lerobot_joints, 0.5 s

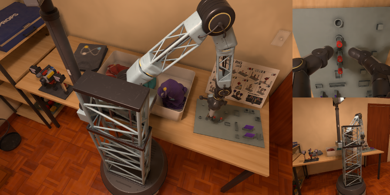R joints 63 38 0 125 13 16 -79, 311 -460 102, 6 1 -100, 100 5 6, 28, tips 0 -27 176, 30 125 157, 0 24 178, -30 124 157. Torso joints 581. Base. Camera -507 -310 1181, 57 22 -79, 36 -93 0
{"j1.pos": 63.1, "j2.pos": 38.2, "j3.pos": -0.1, "j4.pos": 124.9, "j5.pos": 12.9, "j6.pos": 16.2, "j7.pos": -78.6, "grip.pos": 18, "thumb_x.pos": 0.0, "thumb_y.pos": -26.8, "thumb_z.pos": 175.8, "index_x.pos": 30.3, "index_y.pos": 124.5, "index_z.pos": 156.9, "middle_x.pos": 0.0, "middle_y.pos": 24.3, "middle_z.pos": 178.1, "ring_x.pos": -30.3, "ring_y.pos": 124.4, "ring_z.pos": 157.1, "t1.pos": 581.3, "forward.pos": 0.0, "left.pos": 0.0, "turn_left.pos": 0.0}

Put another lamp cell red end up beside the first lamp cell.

{"j1.pos": 63.8, "j2.pos": 40.3, "j3.pos": 0.7, "j4.pos": 124.7, "j5.pos": 12.9, "j6.pos": 13.8, "j7.pos": -79.0, "grip.pos": 19, "thumb_x.pos": 0.0, "thumb_y.pos": -27.2, "thumb_z.pos": 175.7, "index_x.pos": 30.3, "index_y.pos": 124.7, "index_z.pos": 156.7, "middle_x.pos": 0.0, "middle_y.pos": 24.4, "middle_z.pos": 178.0, "ring_x.pos": -30.3, "ring_y.pos": 124.3, "ring_z.pos": 157.7, "t1.pos": 581.3, "forward.pos": 0.0, "left.pos": 0.1, "turn_left.pos": 0.0}
